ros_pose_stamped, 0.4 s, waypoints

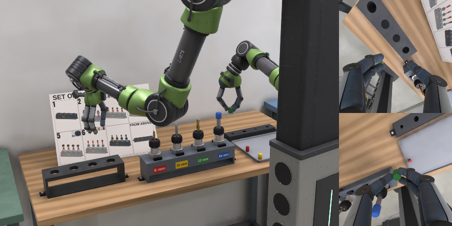R 528 -198 1019, 1 -1 -100, -46 -89 0, 9, tips 0 -14 145, 12 13 147, -12 13 147. L 561 367 1057, 0 0 -100, 59 -80 1, 51, tips 0 35 146, 12 -33 146, -12 -33 147. Base. Camera -957 954 1690, 81 -47 -35, -51 -86 -3
right_pose: {position: {x: 0.5280, y: -0.1979, z: 1.0191}, orientation: {x: 0.972, y: -0.234, z: 0.004, w: 0.003}}
right_gripper: {position: 0.0094}
right_thumb: {thumb_x: 0.0000, thumb_y: -0.0136, thumb_z: 0.1453}
right_index: {index_x: 0.0115, index_y: 0.0126, index_z: 0.1468}
right_middle: {middle_x: -0.0115, middle_y: 0.0133, middle_z: 0.1468}
left_pose: {position: {x: 0.5610, y: 0.3669, z: 1.0572}, orientation: {x: 0.950, y: 0.312, z: 0.001, w: 0.002}}
left_gripper: {position: 0.0510}
left_thumb: {thumb_x: 0.0000, thumb_y: 0.0347, thumb_z: 0.1457}
left_index: {index_x: 0.0115, index_y: -0.0333, index_z: 0.1464}
left_middle: {middle_x: -0.0115, middle_y: -0.0335, middle_z: 0.1465}
base: {forward: 0.0000, left: 0.0000, turn_left: 0.000}

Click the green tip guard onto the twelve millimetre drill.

right_pose: {position: {x: 0.5002, y: -0.0732, z: 1.0663}, orientation: {x: 0.972, y: -0.234, z: 0.001, w: 0.000}}
right_gripper: {position: 0.0000}
right_thumb: {thumb_x: 0.0000, thumb_y: -0.0080, thumb_z: 0.1433}
right_index: {index_x: 0.0115, index_y: 0.0095, index_z: 0.1453}
right_middle: {middle_x: -0.0115, middle_y: 0.0076, middle_z: 0.1451}
left_gripper: {position: 0.0517}
left_index: {index_x: 0.0115, index_y: -0.0335, index_z: 0.1464}
left_middle: {middle_x: -0.0115, middle_y: -0.0340, middle_z: 0.1465}
base: {forward: -0.0001, left: -0.0001, turn_left: 0.000}
